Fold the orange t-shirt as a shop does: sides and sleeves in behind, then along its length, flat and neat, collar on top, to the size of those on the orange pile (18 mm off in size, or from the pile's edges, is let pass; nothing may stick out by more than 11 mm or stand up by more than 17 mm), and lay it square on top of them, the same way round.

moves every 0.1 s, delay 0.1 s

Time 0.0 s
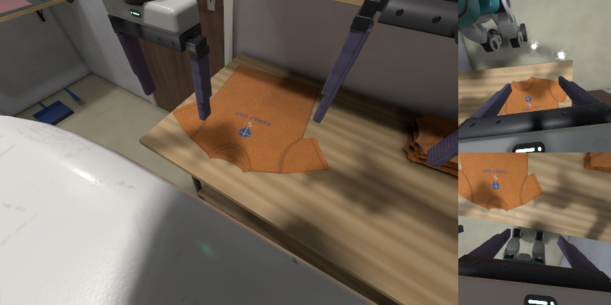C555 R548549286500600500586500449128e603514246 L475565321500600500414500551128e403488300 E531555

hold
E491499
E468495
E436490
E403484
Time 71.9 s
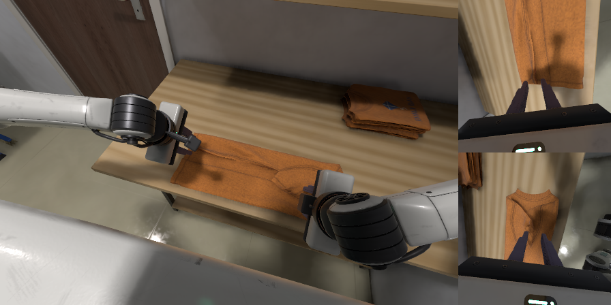C555 R549614291514588546476548416034e609529266 L472614334514588545475547415034e390541294 E514554

R505488495488500504500 L502488496489500503500e509485509
R508488495488500504500 L503488496489500503500e510488509
R510488494488500504500 L504488496489500503500
R511487494488500503500 L505488496489500504500
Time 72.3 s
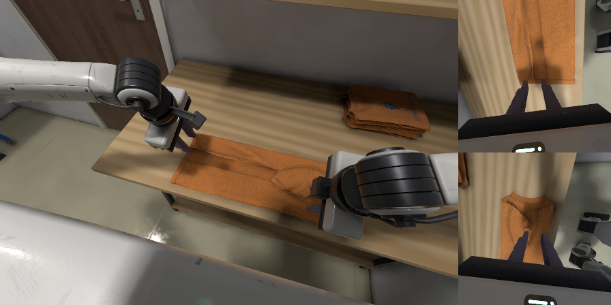C555 R552609289509595529473530409034e615522258 L473609332509595530473531409034e393536297 E514554

R512487495489500503500 L506488496490500503500
R513488495490500503500 L505489496491500503500
R511490496491500502500 L504490496493500502500
R507494497495500501500 L503494498496500501500
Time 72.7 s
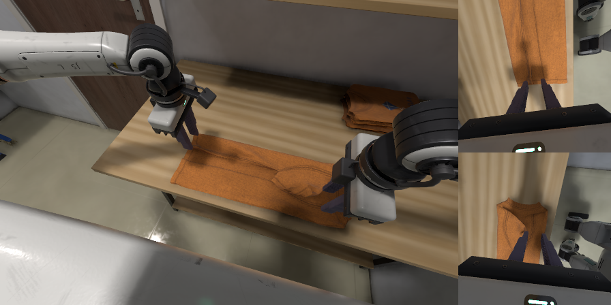C555 R557603286504599513472514405034e621519250 L476603330505599515472516405034e399533302 E514554

hold
hold
hold
R499501506499494500478e497496503
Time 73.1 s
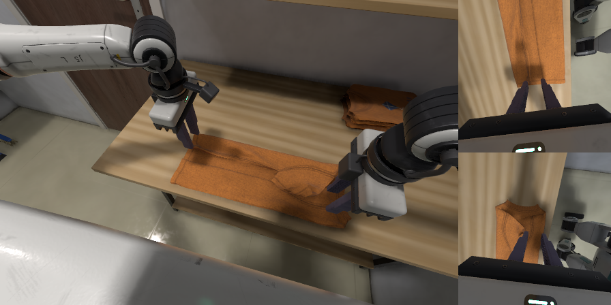C555 R558602286503599511472511405034e622519248 L476603330504599513472514405034e400532303 E514554

R498501512498488500500
R498501515498485499500
R498501514499484499500
R498502514499483500500
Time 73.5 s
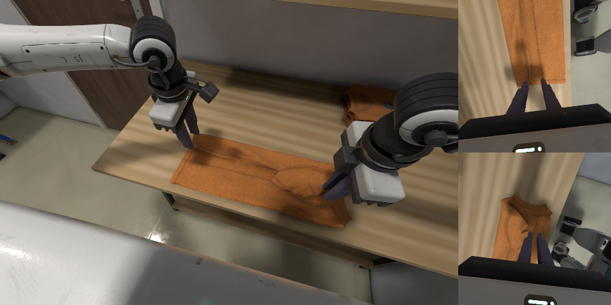C555 R557603291502600509490509401012e621518251 L476602329504599513472514405034e400532303 E514554

R498502514499483500500
R498503514499482499500
R498504514498482499500
R498504513498481500500
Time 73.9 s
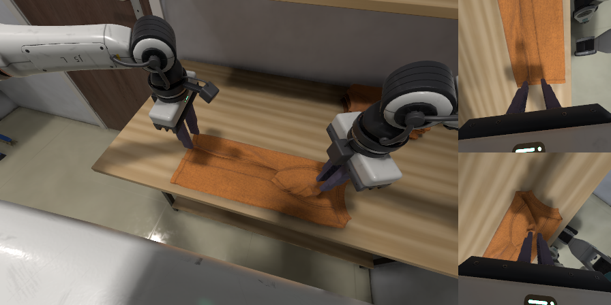C555 R556604297501600507517507402012e618519254 L476602330504599513472514405034e400532303 E514554

R498504513499481500500
R498505512499481499500
R498506511498481499500
R498506510498480499500
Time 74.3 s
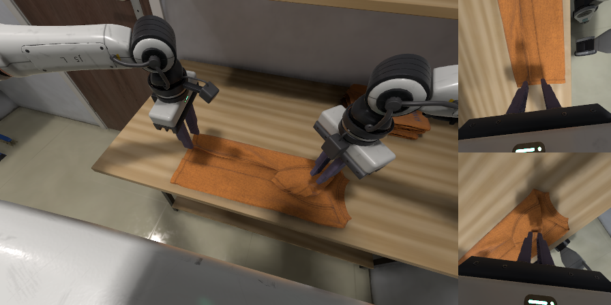C555 R555606303500600504544504410012e616521258 L476602330504599513472514405034e400532303 E514554

R499507510499480500500e494503507
R498507509499481500500e492502508
R499507508498481499500
R498508507499482499500
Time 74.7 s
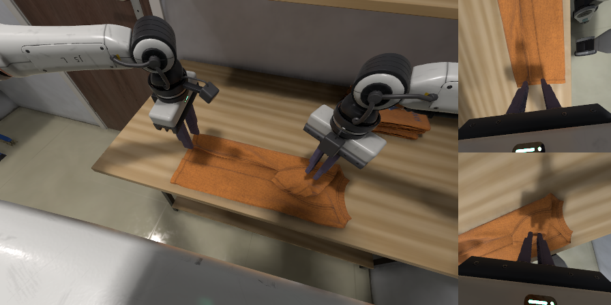C555 R555609307500600501569501427012e613522261 L476602330504599513472514405034e400532303 E514554

R499509507500483500500
R499511506500484500500
R499513505500484500500
R498516504500485500500
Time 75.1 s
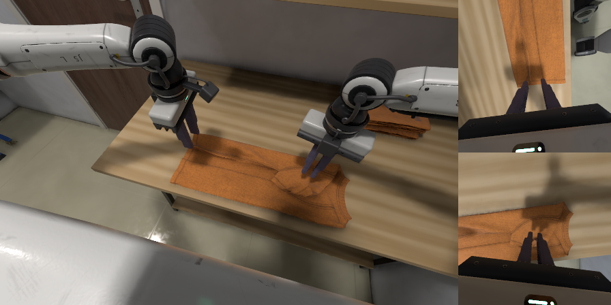C555 R554613310500600500585500448012e610525264 L476602330504599513472514405034e400532303 E514554

R499517504500486500500
R499517504500486500500
R499516502501488500500
R498509496501493500500
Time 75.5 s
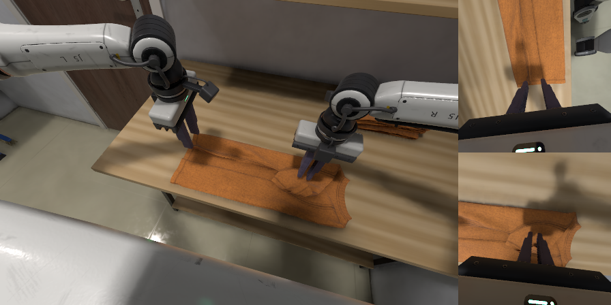C555 R553621311500600500595500468012e609529266 L476602330504599513472514405034e400532303 E514554

R497503490
R497501487
R496500485
R495500483
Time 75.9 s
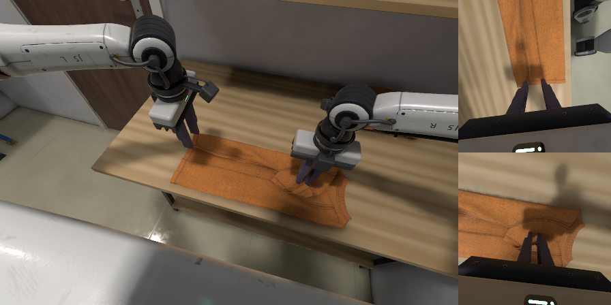C555 R552622307500600501596500471012e610530265 L476602330504599513472514405034e400532303 E514554

R495501481e503495497
R496501481e503496497
R496500482
R496501482
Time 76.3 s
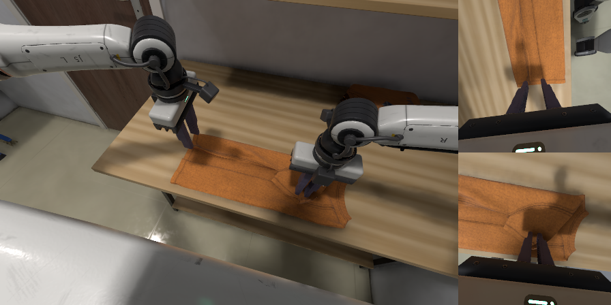C555 R550623299500600501596500471012e611529264 L476603330504599513472514405034e400532303 E514554

R496501484
R496500486
R497500488
R498500493
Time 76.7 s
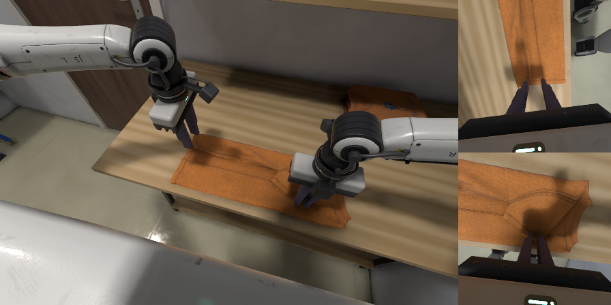C555 R548623292500600501596500471012e612529262 L476603330504599513472514405034e400532303 E514554

hold
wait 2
R500501500
R500502500
R500503500
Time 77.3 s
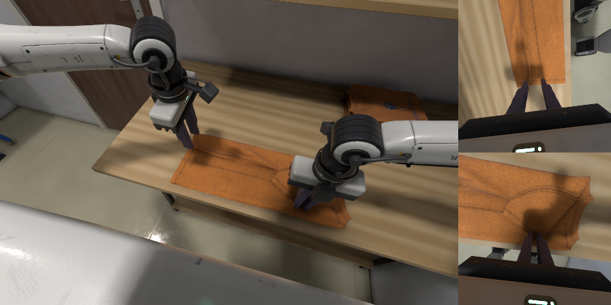C555 R548623291500600501596500471012e613530262 L476603330504599513472514405034e400532303 E514554

R500504500
R500504500
R500503500
R500503500
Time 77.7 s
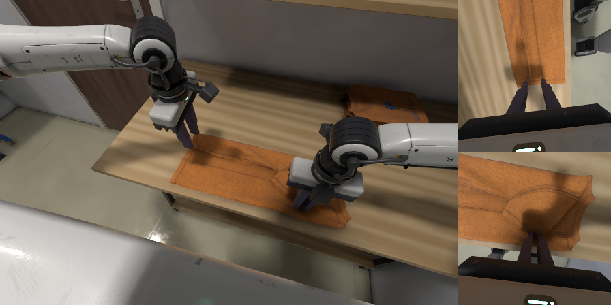C555 R548625291500600500596500471012e612530263 L476603330504599513472514405034e400532303 E514554

R500503500
hold
hold
R500503500
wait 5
R500497500500500500517
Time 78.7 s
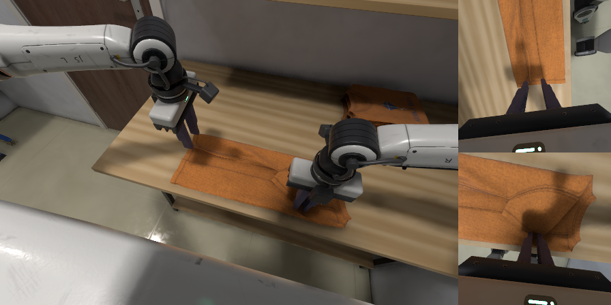C555 R548625291500600501596500471012e612531263 L476603330504599513472514405034e400532303 E514554

R500493499
R500489499500499500500
R499485500500498500500
R494482500499494500500
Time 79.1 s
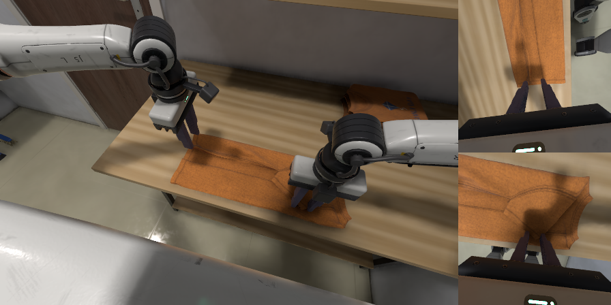C555 R548621291500600501596500472029e613529262 L476603330504599513472514405034e400532303 E514554

R487482499499490500500
R479482498500488500500
R473483496500488500500
R472486496499490500500
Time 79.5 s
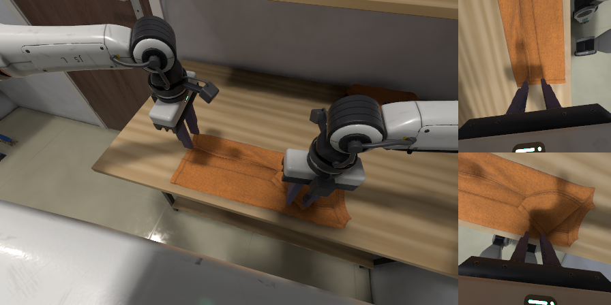C555 R541614290500600500599500487029e610525264 L476603330504599513472514405034e400532303 E514554

R476489497499493500500
R486493498500496501500
hold
hold
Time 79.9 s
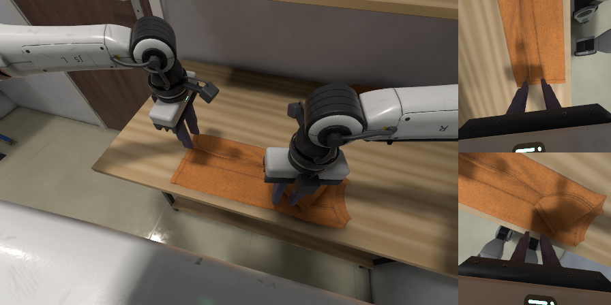C555 R533609289500600500600500496029e603523269 L476603330504599513472514405034e400532303 E514554

hold
hold
B500500494
B500500483
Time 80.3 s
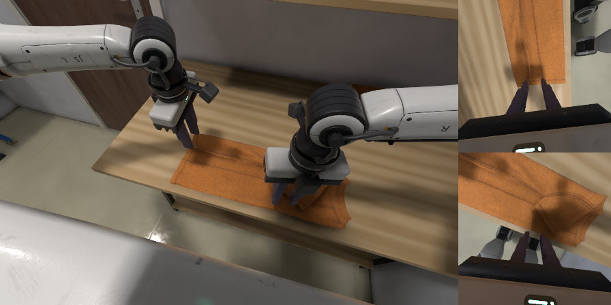C555 R533609289500600500600500496029e603523269 L476603330504599513472514405034e400532302 E514554

B500500470
L501500500 B500500458
L501500500 B500500448
L501500500 B500500440
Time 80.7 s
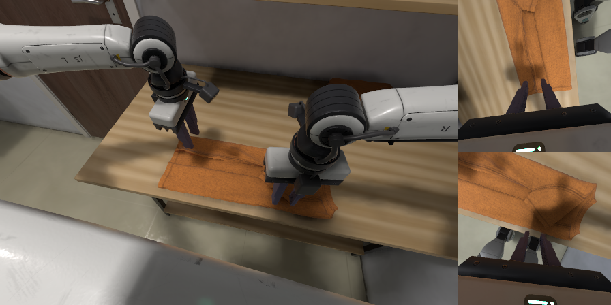C555 R533609289500600500600500496029e602523271 L476603330504599513472514405034e399532301 E514554

L501500500 B500500433
R501500500 B500500428
B500500425
B500500424
